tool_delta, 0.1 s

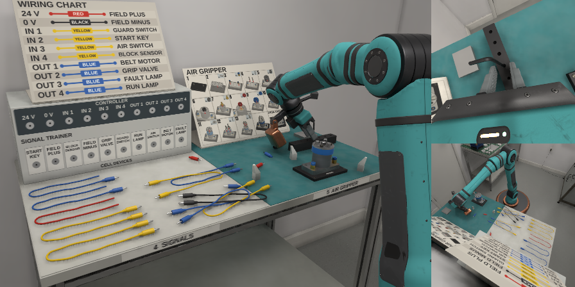R 358 437 1279, 58 79 22, 34 0 -94, 28. Base. Camera 485, 1 35 94, 100 -2 0

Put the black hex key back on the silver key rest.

R502500503500500500472 B500500500
